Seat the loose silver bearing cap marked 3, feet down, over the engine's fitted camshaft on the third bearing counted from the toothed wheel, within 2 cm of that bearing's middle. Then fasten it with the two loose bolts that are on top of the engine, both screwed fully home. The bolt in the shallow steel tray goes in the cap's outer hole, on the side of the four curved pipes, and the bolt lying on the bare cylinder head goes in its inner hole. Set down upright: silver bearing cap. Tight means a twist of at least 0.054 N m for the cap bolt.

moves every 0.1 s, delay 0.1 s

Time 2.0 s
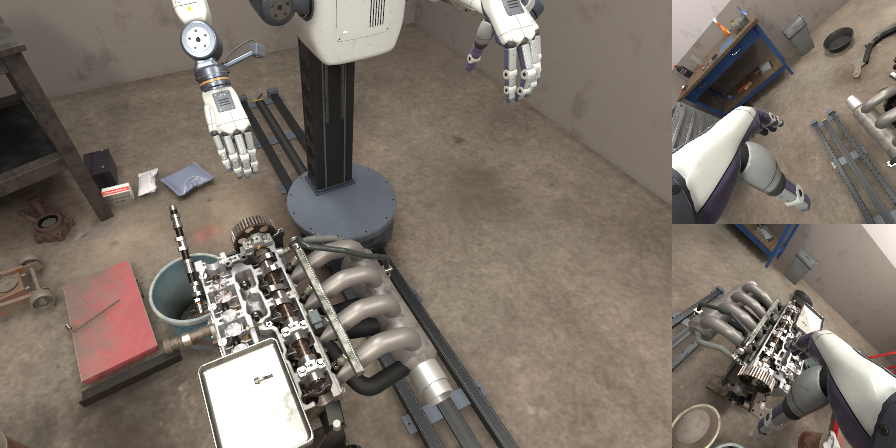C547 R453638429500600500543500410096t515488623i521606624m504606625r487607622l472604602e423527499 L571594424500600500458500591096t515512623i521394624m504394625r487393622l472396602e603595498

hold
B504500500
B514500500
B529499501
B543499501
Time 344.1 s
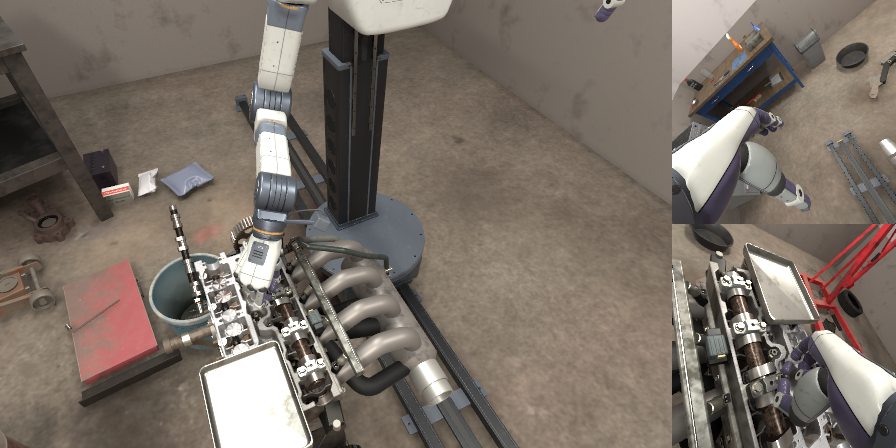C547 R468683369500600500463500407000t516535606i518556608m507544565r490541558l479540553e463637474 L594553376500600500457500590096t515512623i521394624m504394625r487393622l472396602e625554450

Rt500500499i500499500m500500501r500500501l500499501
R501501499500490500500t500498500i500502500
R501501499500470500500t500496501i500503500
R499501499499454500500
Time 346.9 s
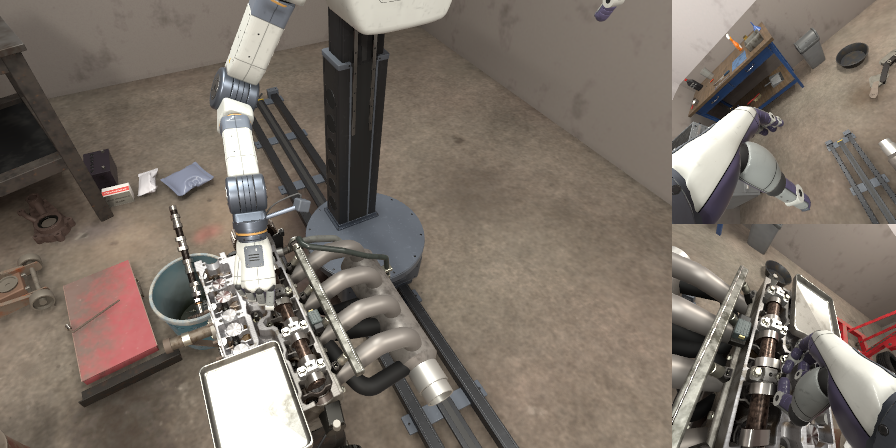C547 R468683369501600500494500400000t517536605i519557607m507544566r490540559l479540553e451632474 L594553376500600500457500590096t515512623i521394624m504394625r487393622l472396602e625554450

R501500500500537501500i501495497m500501498l500501498
Rt503507497i501494497m500501498r500501498
Rl500501499
Rr499501499
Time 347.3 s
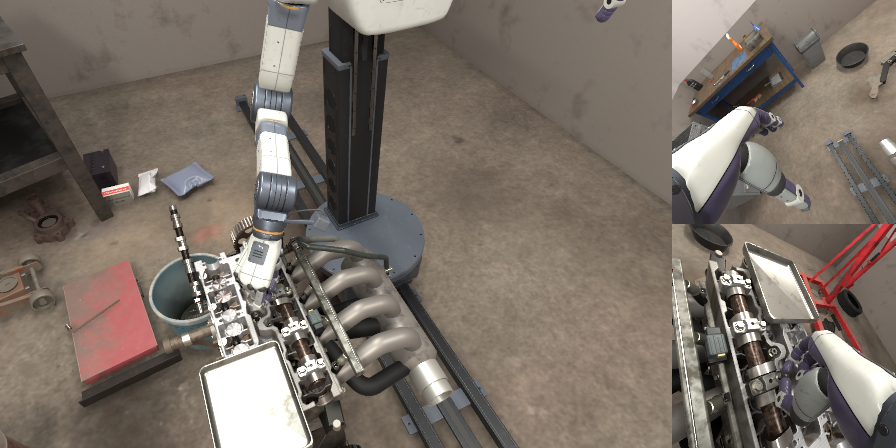C547 R467683370500600500463500407000t515537605i519557607m507545563r490541557l478541551e464637475 L594553376500600500457500590096t515512623i521394624m504394625r487393622l472396602e625554450

Rt504506498i501495498
Rt501502499i500498499r500501500
R501501499500497500500t500499500i500501500r501499500l500499500
R501501498500480500500t500498500i500502500
R501501497500460500500
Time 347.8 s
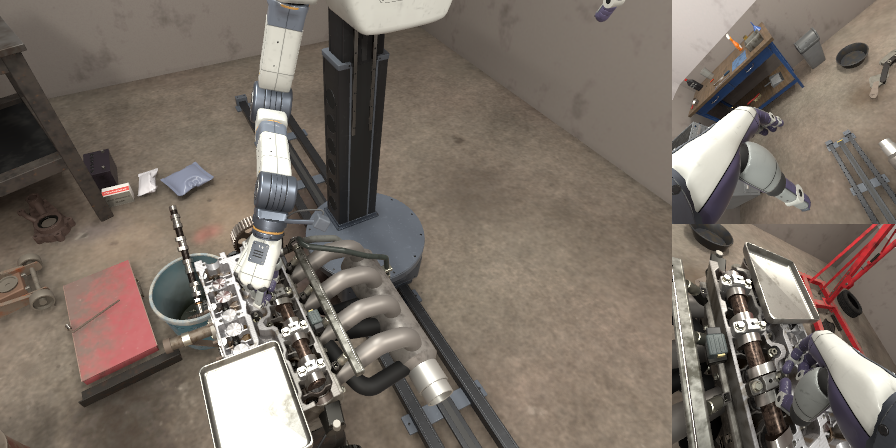C547 R468683369500600500473500404000t514536605i519558607m507545563r491541557l478541551e459635474 L594553376500600500457500590096t515512623i521394624m504394625r487393622l472396602e625554450

R500500498500451500500
R500500499500450499500
R500501498500452499500
R500500498500454499500
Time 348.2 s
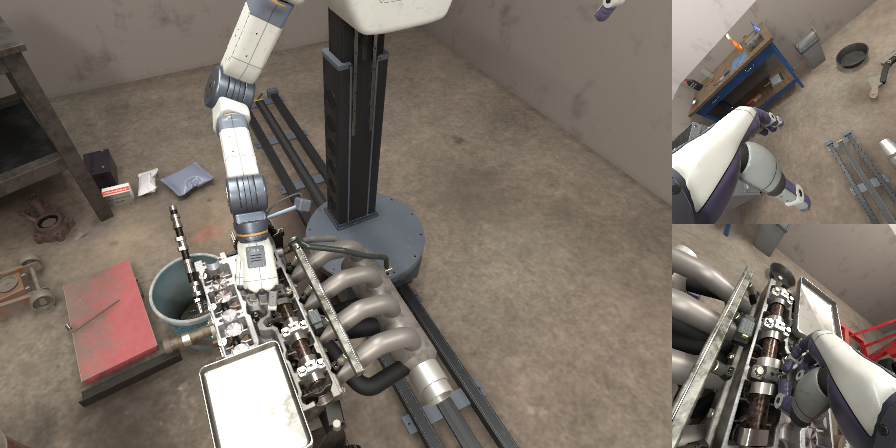C547 R468683369499600501534501406002t515535605i519559607m507545563r491541556l478541551e432620466 L594553376500600500457500590096t515512623i521394624m504394625r487393622l472396602e625554450

R500499498500455499500t500499500
R500499498500455499500
R500499499500456499500
R501499500500469498500
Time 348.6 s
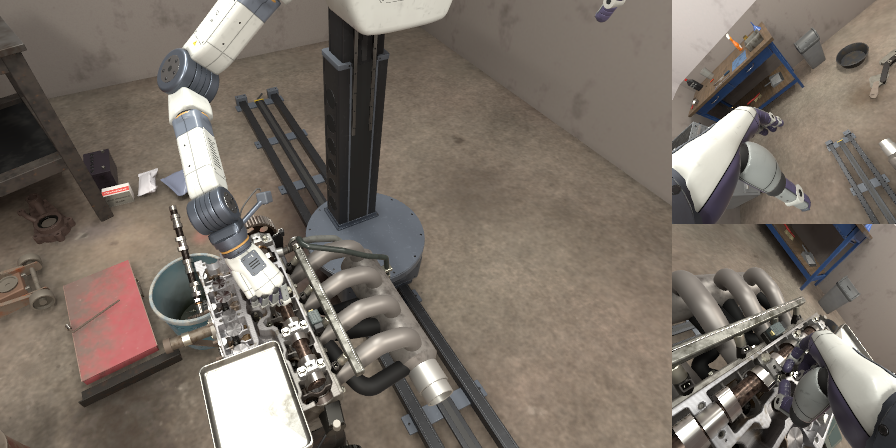C547 R468683368499600500584501445003t515534605i518560607m507545563r491541556l478541551e426609452 L594553376500600500457500590096t515512623i521394624m504394625r487393622l472396602e625554450

Rt500501500i500499499
R501500502500497500500
hold
Rt503503501i501495500m499499511r499499510l501498508
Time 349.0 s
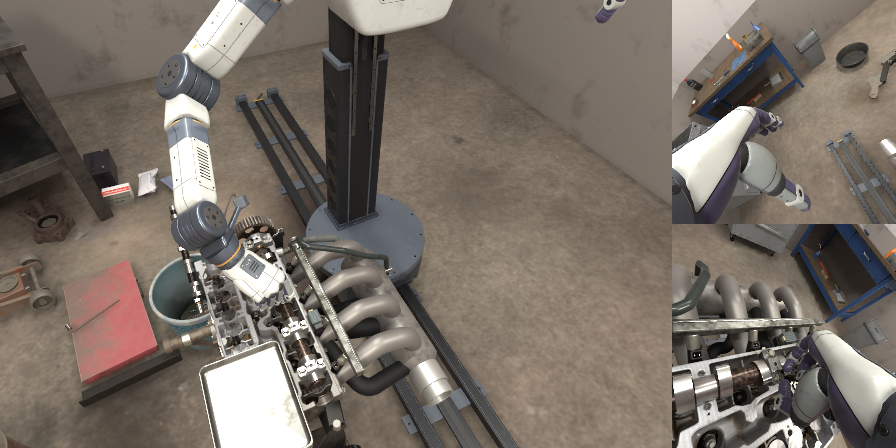C547 R468683368500600500593500463003t515534606i518560607m507545563r491541556l478541551e428609449 L594553376500600500457500590096t515512623i521394624m504394625r487393622l472396602e625554450

Rt503504501i501495500
R501501502500501500500t502501501m500500509
Rt501499499i500494499
R500502502500503500500i500494499
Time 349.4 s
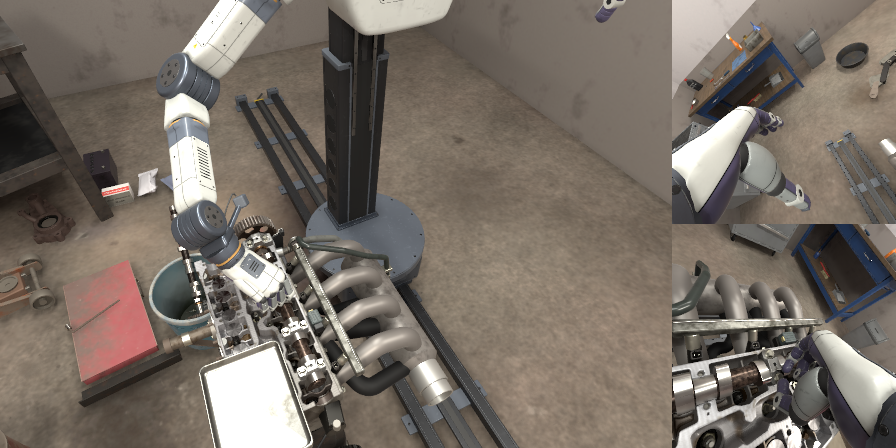C547 R468682368500600500592500462001t516535607i518559608m506543574r490540566l479539559e427609449 L594553376500600500457500590096t515512623i521394624m504394625r487393622l472396602e625554450

R500502502500518501500t501499499
R500502503500536501500i501495500e498512532
R499502503500546500500t501503499i500499499r500500499e510527544
R499502502500549500500t501505498i501498498m500500498r500501498l500501498e522534543
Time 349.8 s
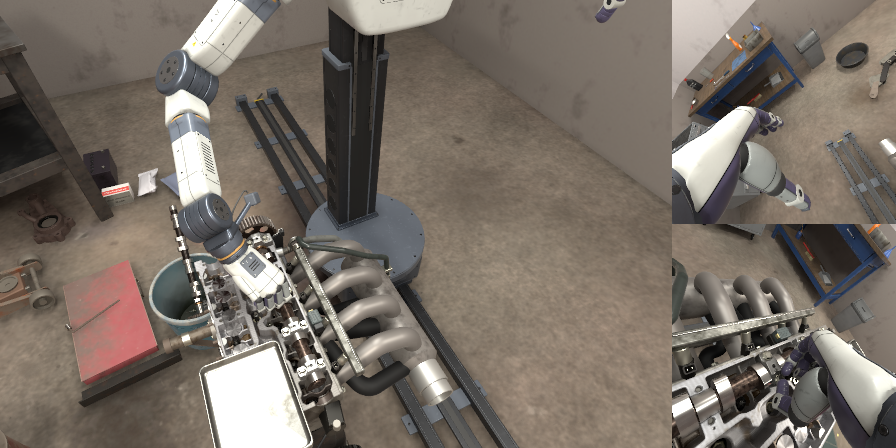C547 R469683368500600500575500434000t517533606i519554608m507544574r490540566l479539559e428614459 L594553376500600500457500590096t515512623i521394624m504394625r487393622l472396602e625554450

R498502502500550500500t501505498i501497497m500500497r500500497
R499501501499551500500i501495497r500500497l501500497e550542536
R499501501499553501500t501505499i501494497m500500497r500500497l501500498
R500501502500555501500t501505498i501493496m500500497r500500497l500500498e574538518
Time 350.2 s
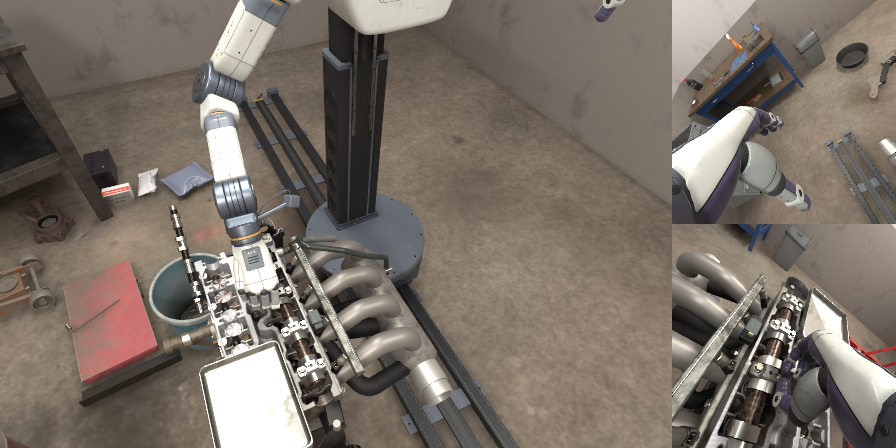C547 R468683369501600501515501401000t517535606i519556608m507544571r490540563l479539557e447630473 L594553376500600500457500590096t515512623i521394624m504394625r487393622l472396602e625554450

R500501501500548501500t501506498m500500497r500500497l500500498
R501501501499528501500
Rt504506497i501492495m500500497r500501497l501501498
hold
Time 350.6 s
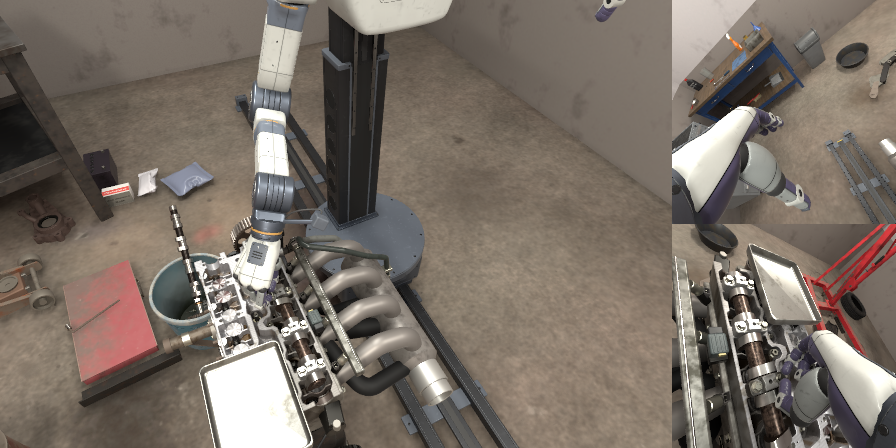C547 R467683369501600500463501407000t514536605i519556608m507544568r490540560l479539554e464637474 L594553376500600500457500590096t515512623i521394624m504394625r487393622l472396602e625554450

hold
Rt503504499i501495498m500500499l500500499
R501500500500497500500t500501500i500499500m500500501r500500501l500499501
R501501499500479500500t500498500i500502500e465489500
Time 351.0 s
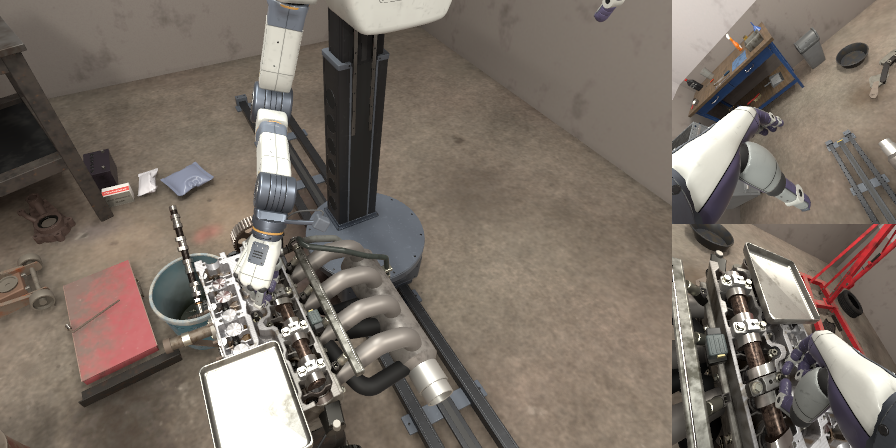C547 R467683369500600500464501407000t514536605i519556608m507544566r490541558l479540553e463637474 L594553376500600500457500590096t515512623i521394624m504394625r487393622l472396602e625554450

R501501499499459500500t500496500i500503500
R500500499499450500500t501497500
R500499498499450499500
R500499498499453499500t500501500
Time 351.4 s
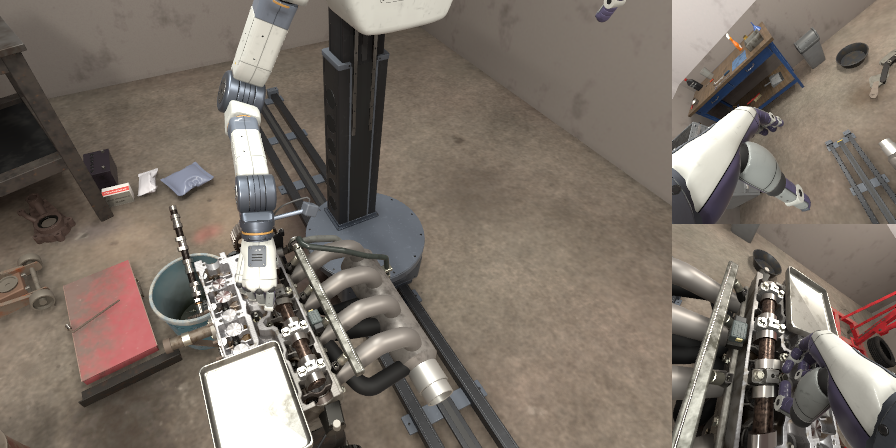C547 R468683369499600501520501402004t514533605i519558608m507544567r490541559l479540554e436623469 L594553376500600500457500590096t515512623i521394624m504394625r487393622l472396602e625554450

R499499498500455499500i499502500m500500501e462459465
R499499499500456499500t500501500i499503500
R500499498499455499500
R500498498499457499500
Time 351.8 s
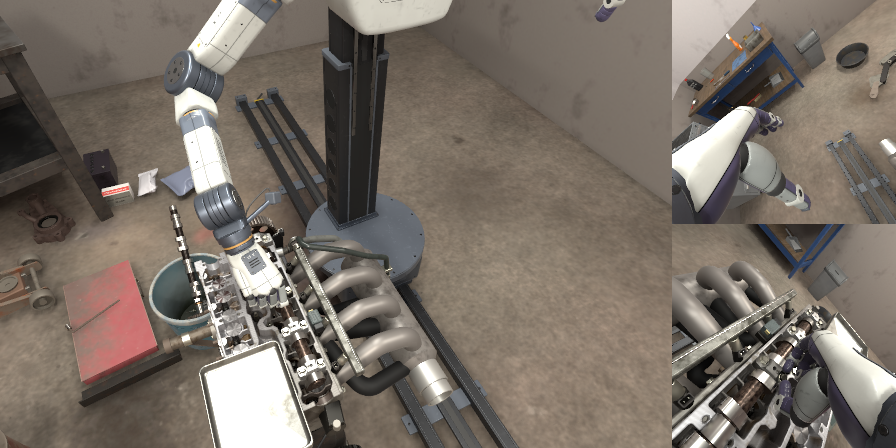C547 R468683369499600501575501434004t514534605i518561608m507544568r490541559l479540554e426610455 L594553376500600500457500590096t515512623i521394624m504394625r487393622l472396602e625554450

R501498499500471499500
R501499500500488499500
hold
Ri500499499
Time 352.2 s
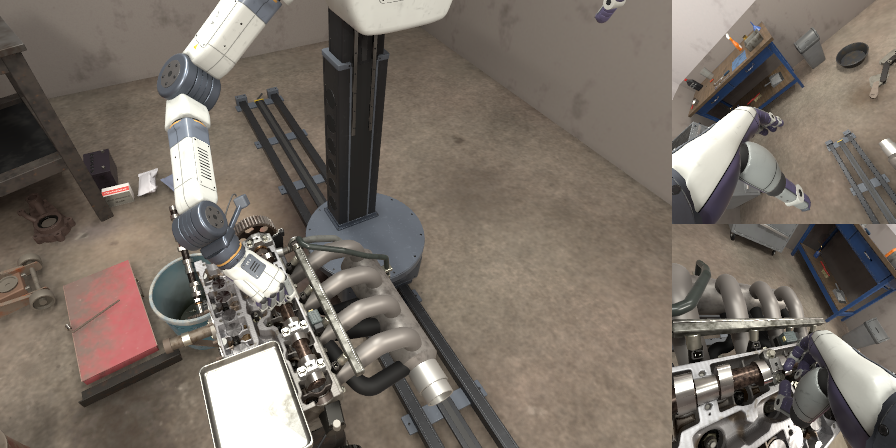C547 R469683368500600500593500463004t514534605i518562608m507544568r490541559l479540554e428610449 L594553376500600500457500590096t515512623i521394624m504394625r487393622l472396602e625554450

Rt503504501i500499499m499500507r500500507l500499506
hold
Rt503503501i500499500m500500505
R501500501500501500500t502499499i501498499r500500501
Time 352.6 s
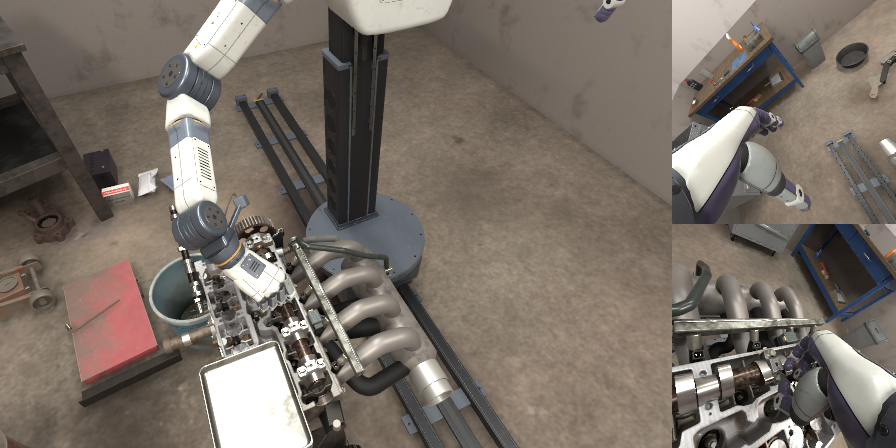C547 R468683368500600500593500462003t516536606i518563608m506543574r490540566l479538559e428610449 L594553376500600500457500590096t515512623i521394624m504394625r487393622l472396602e625554450

R501500501500504500500t502501498i501495498m500500498r500500498l500501498
R500501501500520500500t502505496i502492496m500500497r500500497l501500497
R500501501500538500500t501507497i501492496m500500497r500500497l501501497e498512532
R500500502500547500500m500500497r500500497l501501497e510526542
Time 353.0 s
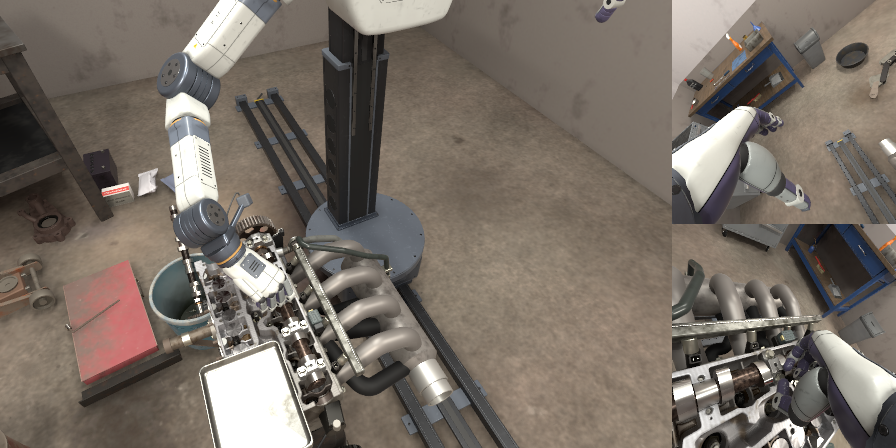C547 R468683368500600501584500446001t517535605i519558606m506544572r490541564l479539557e427611456 L594553376500600500457500590096t515512623i521394624m504394625r487393622l472396602e625554450

R501500501499548500500t502506498i500497499m500500497r500500497e522534542
R501500500499549501500t502506498m500500497r500500497l500500498
R501500500500551501500m500500497r500500497l500500498e552542534
R501500500500553500500i501495498m500500497l500500498
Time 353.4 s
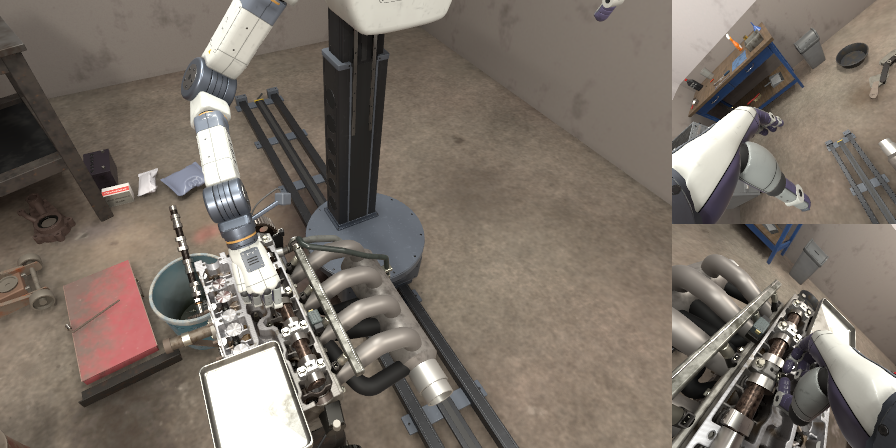C547 R468683369500600501531501405000t516536605i519557606m506544568r490541560l479540555e440626471 L594553376500600500457500590096t515512623i521394624m504394625r487393622l472396602e625554450

R501501500499554500500t502506497m500500497r500501497l500501498e574537516
R501500500499545501500t502507497m500500497l500501498
R501500500500525501500m500501498
Ri501495498m500501498r499501499l500501499
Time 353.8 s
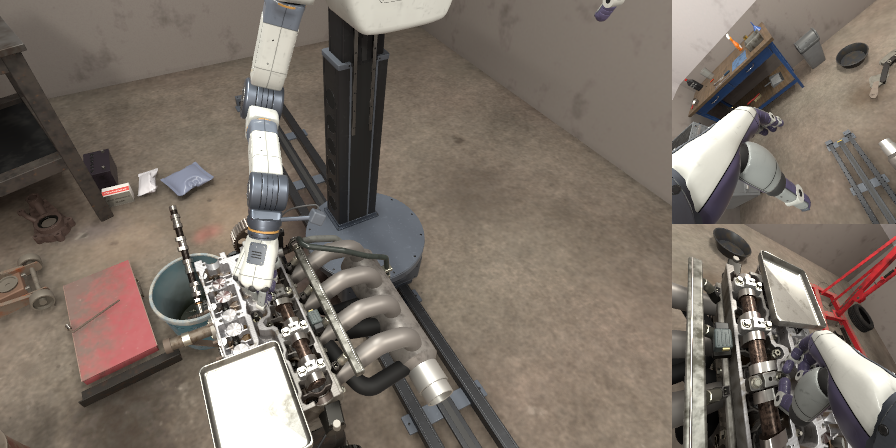C547 R467683370501600500465500406000t515537605i519557606m506544564r491541557l479541552e463637475 L594553376500600500457500590096t515512623i521394624m504394625r487393622l472396602e625554450

Rt504507497i501494498m500501499
hold
Rt502504498i500497498
Rt500500499i500500499
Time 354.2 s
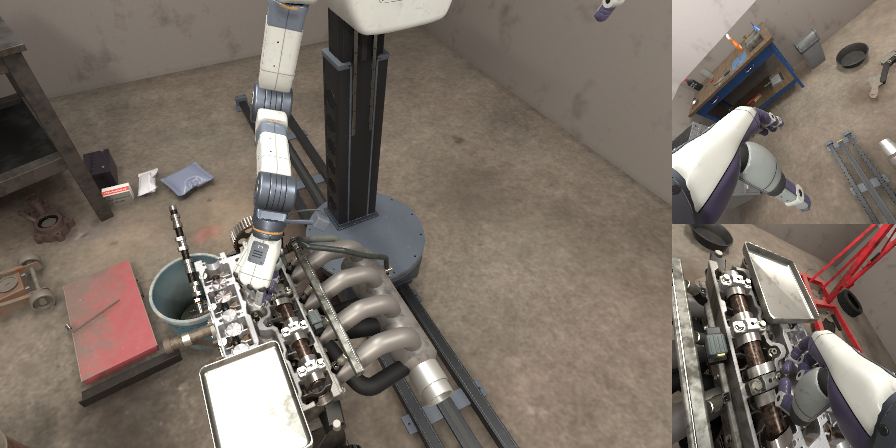C547 R467683370500600500463500407000t515537606i519557607m506545563r490542557l478542551e464637474 L594553376500600500457500590096t515512623i521394624m504394625r487393622l472396602e625554450

R502501498500490500500t500498500i500502500r501500500
R501501498499470500500i500502500e453483497
R500500498499454500500i500501500
R500500499500449500500
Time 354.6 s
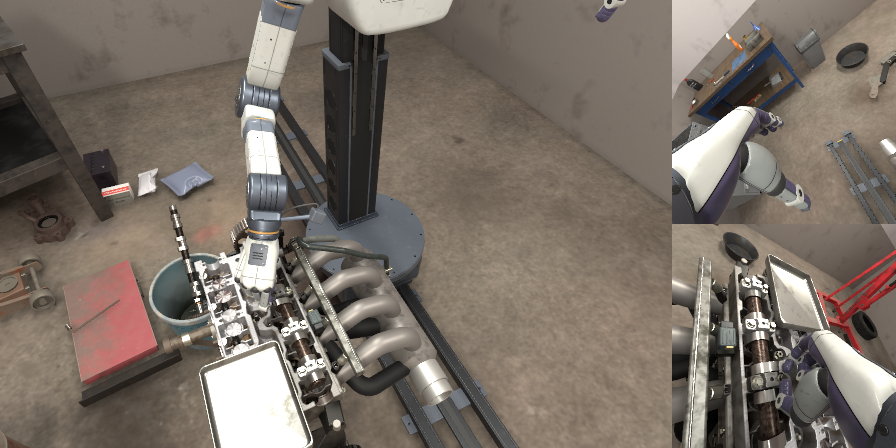C547 R468683369499600500499500400002t515535605i519559606m506545563r491542557l478542551e448631473 L594553376500600500457500590096t515512623i521394624m504394625r487393622l472396602e625554450

R500500498500450499500
R500500498500454499500e452456466
R500500498500456499500
R500500498500455499500
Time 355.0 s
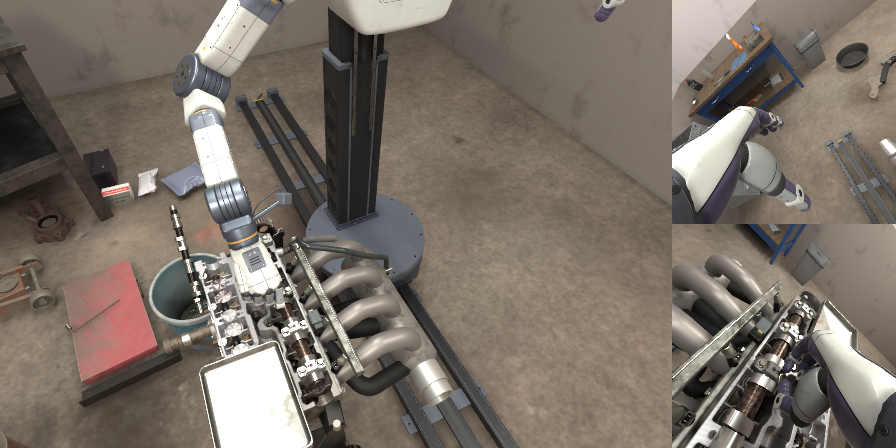C547 R468683369499600500562501421002t515535606i519559606m506545563r491542557l478542551e427613461 L594553376500600500457500590096t515512623i521394624m504394625r487393622l472396602e625554450

R500499498500453499500
R501499499500461499500
R501500500500479499500
R501500501500493499500
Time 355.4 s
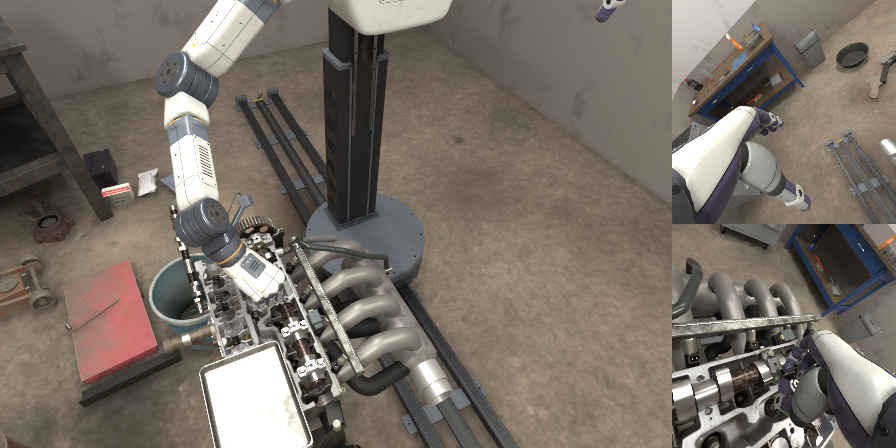C547 R468683368500600500592500461002t515535606i519559606m506545563r491542557l478542551e427609449 L594553376500600500457500590096t515512623i521394624m504394625r487393622l472396602e625554450

hold
hold
Rt502505501i500496501m500499511r499498509l501497508
R501501502
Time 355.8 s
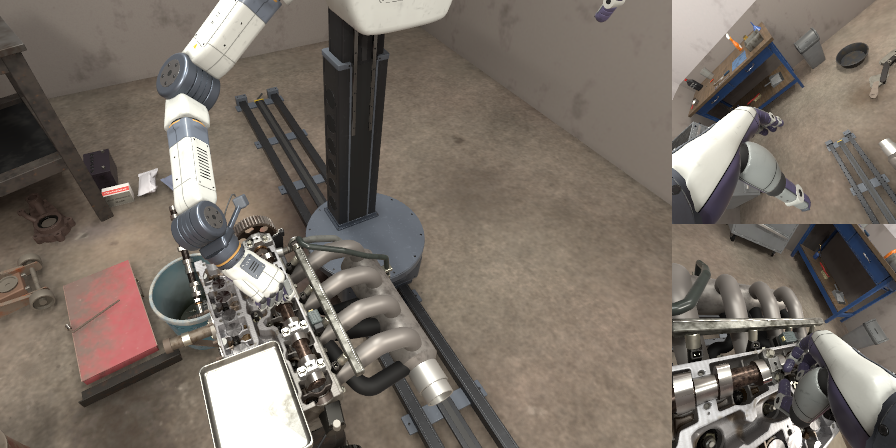C547 R468683368501600500593499462002t515535606i518559607m506544565r491541558l479541553e428609449 L594553376500600500457500590096t515512623i521394624m504394625r487393622l472396602e625554450

R500501502500501501500t502500500
R500502502500505501500t502499499i501495500
R501502502500521500500i501495500m500500501r500500501
R501502502500537500500i501495500e499514533
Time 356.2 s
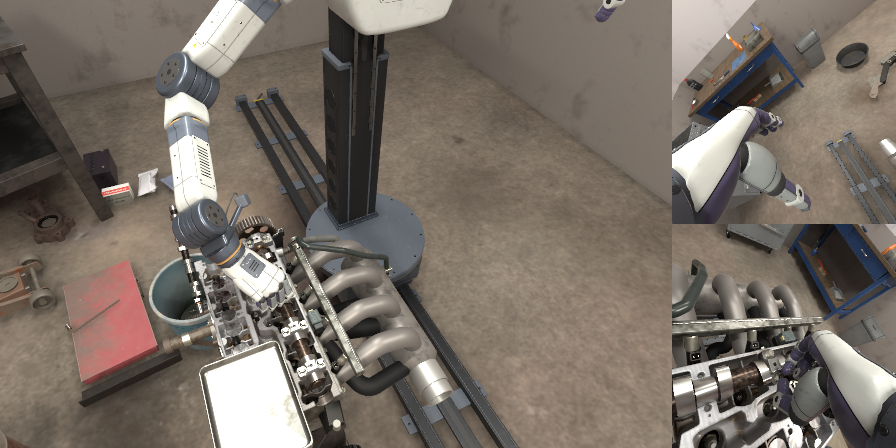C547 R468683368500600500587500451000t517534607i519554608m506544574r490540566l479539559e426609452 L594553376500600500457500590096t515512623i521394624m504394625r487393622l472396602e625554450

R499502503500546500500t501504498i500499499e512528543
R499502503500549500500t501506498i500499498m500500498r500501498l500501498e523535543
R499502502500550500500i500498497m500500497r500500497
R499501501500551500500i501495497m500500497r500500497l500500497e552543534
